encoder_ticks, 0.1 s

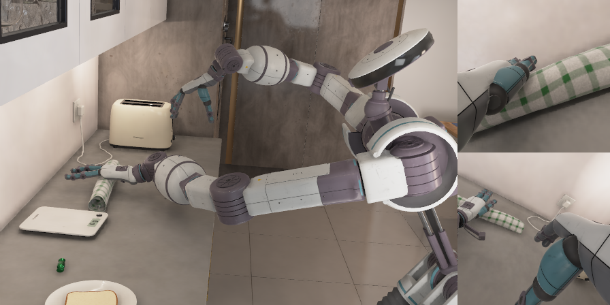R joints 151 75 -108 112 -105 75 -130, 702 -440 245, 0 -1 -100, 98 -21 0, 119, tips 22 -14 152, 30 130 154, 5 130 155. L joints 99 -4 -83 55 6 -57 93, 992 -257 -20, 48 -17 -86, -88 -14 -46, 33, tips 72 -128 92, 37 -177 119, 6 -186 130. Torso joints 421. Camera 524 1632 726, 2 -96 -28, -100 -4 7
3766,2901,820,3318,849,2900,564,119,22,-14,152,30,130,154,5,130,155,3180,1999,1102,2669,2114,1400,3101,33,72,-128,92,37,-177,119,6,-186,130,421

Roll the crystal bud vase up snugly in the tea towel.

3765,2901,820,3316,849,2899,563,119,22,-14,152,30,130,154,6,130,155,3181,1990,1104,2642,2114,1415,3095,34,72,-128,93,37,-177,119,6,-190,125,420
